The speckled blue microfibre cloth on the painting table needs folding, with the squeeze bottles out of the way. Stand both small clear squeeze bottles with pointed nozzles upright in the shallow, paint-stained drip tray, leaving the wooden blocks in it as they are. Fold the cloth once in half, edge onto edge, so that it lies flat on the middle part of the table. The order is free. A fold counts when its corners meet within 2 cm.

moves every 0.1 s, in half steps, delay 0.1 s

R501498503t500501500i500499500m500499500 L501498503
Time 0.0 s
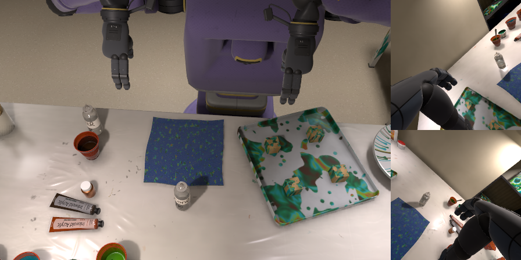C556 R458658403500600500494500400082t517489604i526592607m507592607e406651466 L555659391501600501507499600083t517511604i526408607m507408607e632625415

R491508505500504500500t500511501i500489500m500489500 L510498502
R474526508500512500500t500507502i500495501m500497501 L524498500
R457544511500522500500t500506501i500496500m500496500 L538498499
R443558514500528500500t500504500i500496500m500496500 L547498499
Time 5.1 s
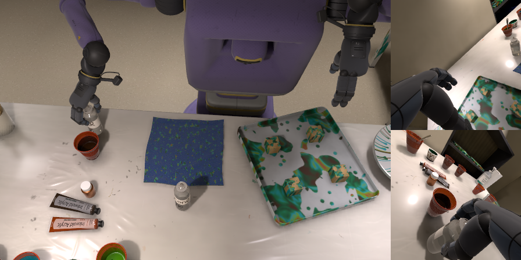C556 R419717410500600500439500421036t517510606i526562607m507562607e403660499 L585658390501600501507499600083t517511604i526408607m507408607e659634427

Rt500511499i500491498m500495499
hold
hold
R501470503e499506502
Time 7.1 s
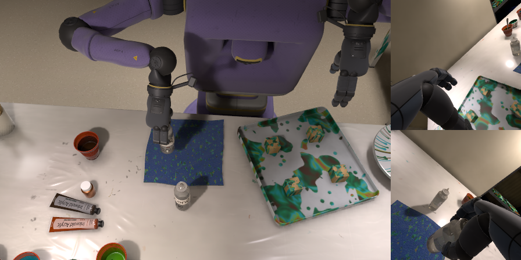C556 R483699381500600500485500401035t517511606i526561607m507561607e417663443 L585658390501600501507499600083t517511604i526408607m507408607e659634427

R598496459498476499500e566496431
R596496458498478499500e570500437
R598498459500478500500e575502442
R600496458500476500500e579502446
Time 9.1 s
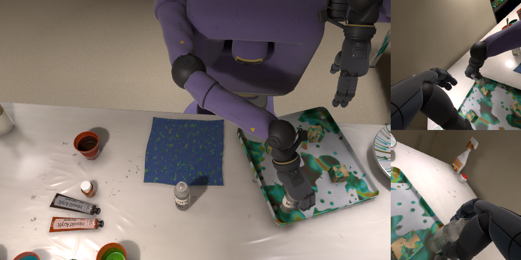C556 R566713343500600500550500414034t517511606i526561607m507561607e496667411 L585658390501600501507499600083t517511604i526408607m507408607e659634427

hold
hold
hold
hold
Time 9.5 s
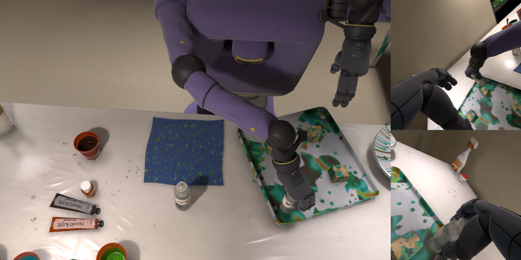C556 R566713343500600500550500414035t518511606i526561607m507561607e496668411 L585658390501600501507499600083t517511604i526408607m507408607e659634427

R494496504
hold
hold
hold
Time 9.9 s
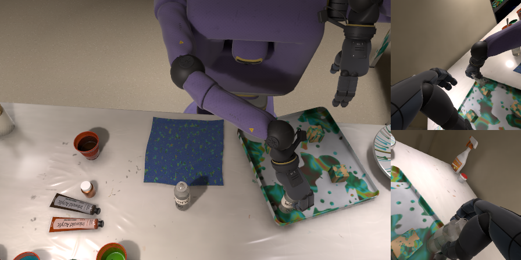C556 R565713343500600500550500413035t518511606i526561607m507561607e495668411 L585658390501600501507499600083t517511604i526408607m507408607e659634427

R498498504
R498502504
R498506504
R498508504
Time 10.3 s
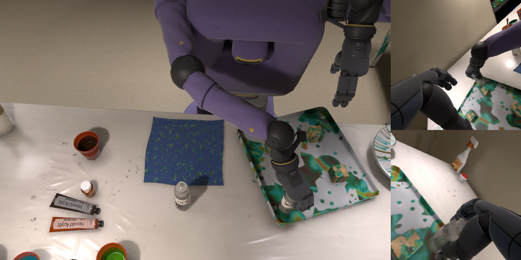C556 R565714343500600500550500414035t518511606i526561607m507561607e495668411 L585658390501600501507499600083t517511604i526408607m507408607e659634427

R498508504
R498508504
R497508503
R497496503
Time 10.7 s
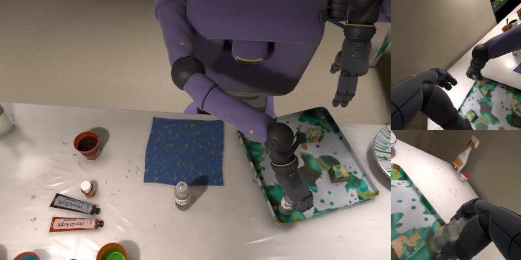C556 R566716343500600500550499414034t518510606i526561606m507561606e495669412 L585658390501600501507499600083t517511604i526408607m507408607e659634427

hold
Rt500511499
hold
hold
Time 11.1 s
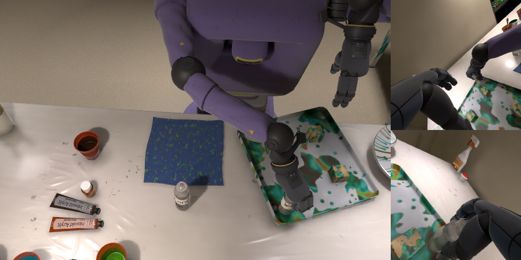C556 R566716343500600500550500414035t518510606i526561606m507561606e495669412 L585658389501600501507499600083t517511604i526408607m507408607e659634427

hold
Rt500509499i500494498m500497499
Rt500503500i500498500m500499500
Rt500499500i500501500m500501500
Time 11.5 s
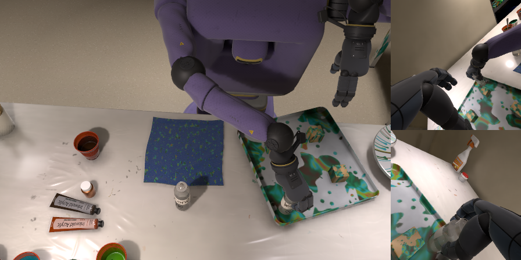C556 R566716343500600500550500414035t517510606i526561606m507561606e495669412 L585658390501600501507499600083t517511604i526408607m507408607e659634427

Rt500497500i500503500m500503500
Rt500496500i500505500m500505500
Rt500486499i500520499m500518499
Rt500488500i500517500m500517500
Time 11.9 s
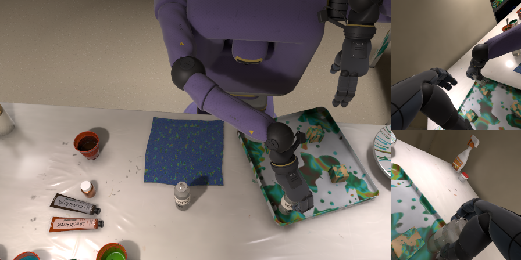C556 R566716343500600500550500414041t517507606i526564607m507564607e495669412 L585658390501600501507499600083t517511604i526408607m507408607e659634427

Rt500496500
hold
Ri500501500m500501500
R498494504
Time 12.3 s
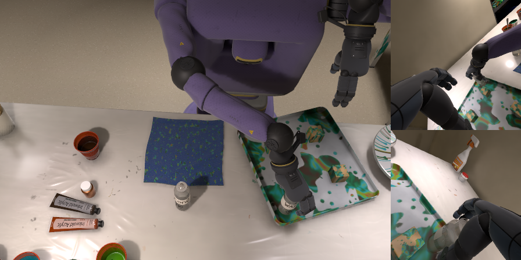C556 R566716343500600500550500413066t517499606i526581607m507581607e495669412 L585658390501600501507499600083t517511604i526408607m507408607e659634427

R498474505
R498448505
R497420503500498500500
R494406504
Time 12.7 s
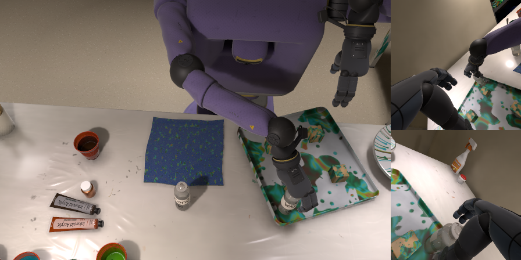C556 R565709343500600500550500414065t517500606i526581607m507581607e495667411 L585658390501600501507499600083t517511604i526408607m507408607e659634427

R463422505500502500500
R427450506500506500500e427476491
R401478506500508500500e406490495
R392494506500508500500e399502500
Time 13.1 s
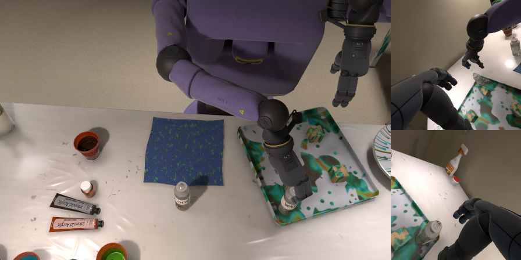C556 R558696344500600500549500413065t517500606i526581607m507581607e486659410 L585658390501600501507499600083t517511604i526408607m507408607e659634427

R391502508500508500500e402508508
R391504508500508500500e408510513
R391502508500508500500e412508520
R389504507500510500500
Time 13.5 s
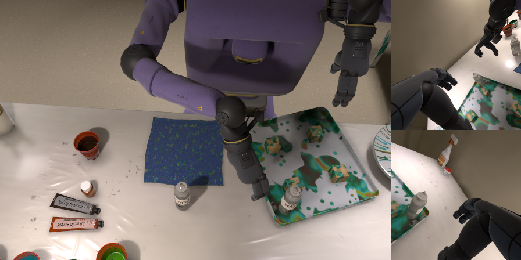C556 R531696345500600500543500410065t517500606i526581607m507581607e464659412 L585658390501600501507499600083t517511604i526408607m507408607e659634428

R392504506500510500500
R392502506500508500500
R396502506502506501500
R407502506502506501500e447502531
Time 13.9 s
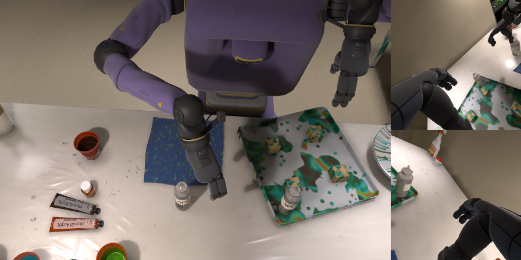C556 R507697346500600500536500407065t517500606i526581607m507581607e445662418 L585658390501600501507499600083t517511604i526408607m507408607e659634427

R425502506500506500500e458500525
R446500504500504500500e472502518
R470500504
R490496502500502500500
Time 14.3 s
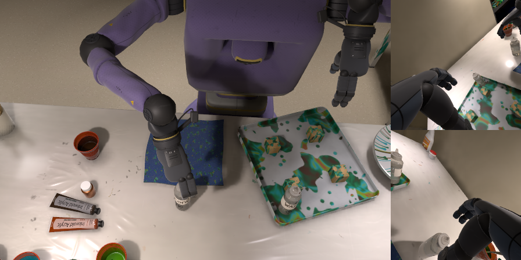C556 R493698346500600500533500406065t517500606i526581607m507581607e435662424 L585658390501600501507499600083t517511604i526408607m507408607e659634427

hold
R501498503
R501500503
R499520502
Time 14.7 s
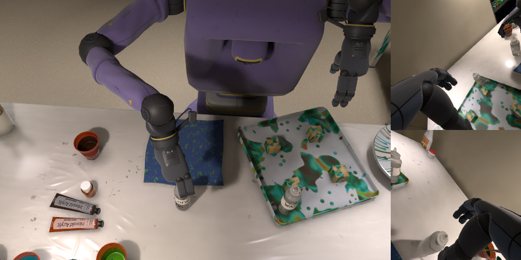C556 R492698347500600500532500405065t517500606i526581607m507581607e434662425 L585658390501600501507499600083t517511604i526408607m507408607e659634427

R498544499
R498562499
R500568500
R501560503
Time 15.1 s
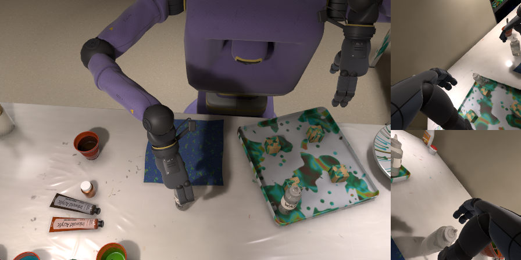C556 R492707346500600501533500405065t517500606i526581607m507581607e434666425 L585658390501600501507499600083t517511604i526408607m507408607e659634427

R501546503
R499526502
hold
hold
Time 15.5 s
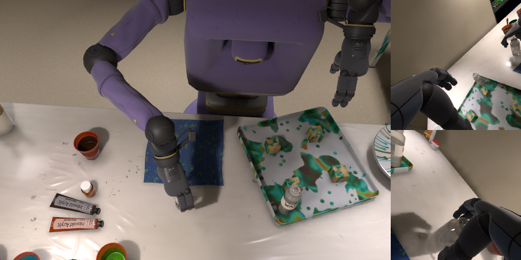C556 R492718346500600500533500405065t517500606i526581607m507581607e435672426 L585658390501600501507499600083t517511604i526408607m507408607e659634427

Rt499504500i500495500m500495500
hold
Rt500504500i500495500m500495500
Rt500504500i500495500m500495500
Rt500504500i500495500m500495500
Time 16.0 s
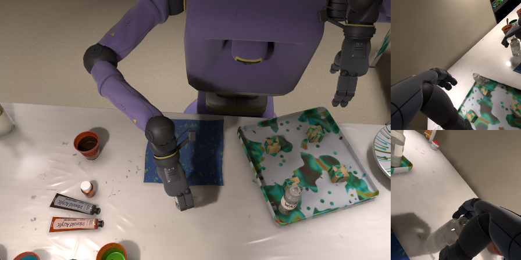C556 R492718346500600500533500405058t517503606i526576607m507576607e435672426 L585658390501600501507499600083t517511604i526408607m507408607e659634427

Rt500504500i500495500m500495500
Rt500504500i500495500m500495500
Rt500504500i500495500m500495500
Rt500504500i500495500m500495500
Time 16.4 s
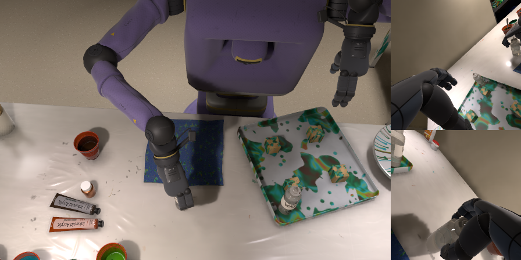C556 R492718346500600500533500405046t517508606i526570607m507570607e435672426 L585658390501600501507499600083t517511604i526408607m507408607e659634427

Rt500504500i500495500m500495500
Rt500504500i500495500m500495500
Rt500499500i500499500m500495500
Rm500494500
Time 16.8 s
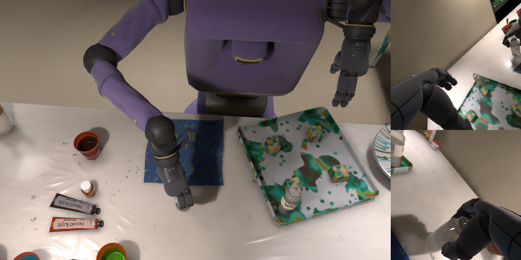C556 R492718346500600500533500405038t517511606i526565607m507565607e435672426 L585658390501600501507499600083t517511604i526408607m507408607e659634427

hold
Rm500494500
hold
Rm500494500
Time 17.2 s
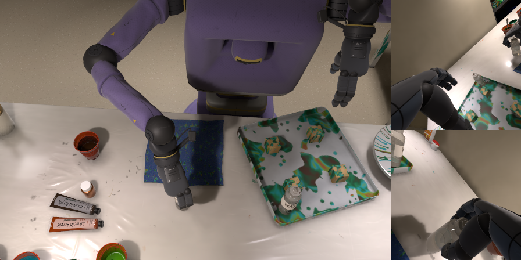C556 R492718346500600500533500405038t516509606i526563607m507563607e435672426 L585658390501600501507499600083t517511604i526408607m507408607e659634427

hold
hold
Rm500494499
hold
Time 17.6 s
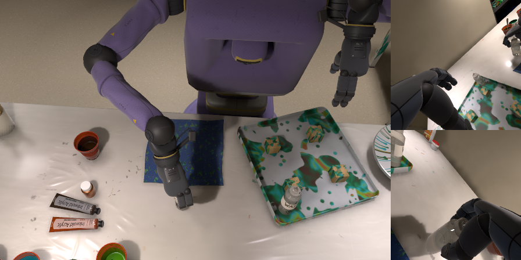C556 R492718346500600500533500405038t516508606i526562607m507562607e435672426 L585658390501600501507499600083t517511604i526408607m507408607e659634427

Rt501504500i500497499m500498499
Rt501509499i500495498m500496499
Rt501512499i500492498m500495499
Rt501512499
